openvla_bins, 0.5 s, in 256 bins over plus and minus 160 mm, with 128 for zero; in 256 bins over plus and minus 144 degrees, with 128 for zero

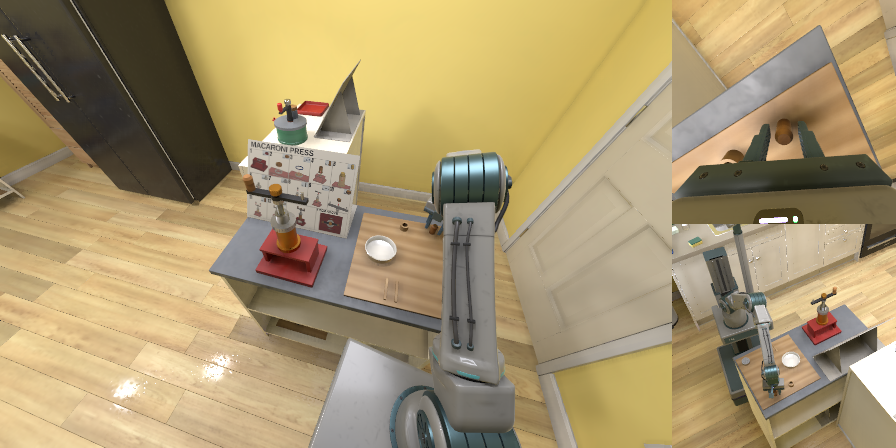R 367 16 837, 0 67 74, 75 49 -45, 39. Camera 1465, 0 -67 -74

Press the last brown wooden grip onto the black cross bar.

128 128 129 128 128 128 25
